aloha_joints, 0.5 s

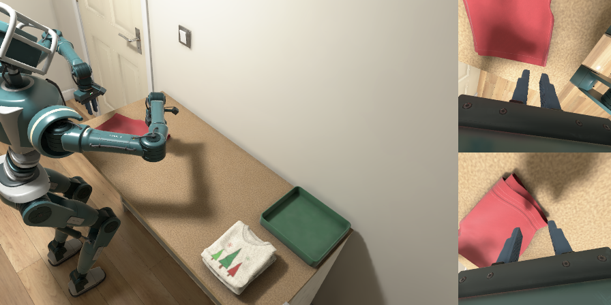R joints 85 51 -89 107 -89 81 65, 450 -191 80, 2 15 -99, -17 -97 -15, 44. L joints 97 33 -92 132 -87 88 19, 301 84 122, 4 0 -100, -98 -18 -4, 19. Torso joints 336. Base. Camera -229 -1213 1097, 56 48 -67, 70 -71 9
[1.691, 0.582, -1.611, 2.304, -1.514, 1.531, 0.333, 0.17, 1.490, 0.894, -1.548, 1.859, -1.556, 1.412, 1.132, 0.40, 0.336, 0.000, 0.000, 0.000]

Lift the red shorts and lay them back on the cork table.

[1.692, 0.581, -1.610, 2.304, -1.512, 1.532, 0.334, 0.17, 1.472, 0.864, -1.543, 1.797, -1.538, 1.424, 0.824, 0.40, 0.336, 0.000, 0.000, 0.000]
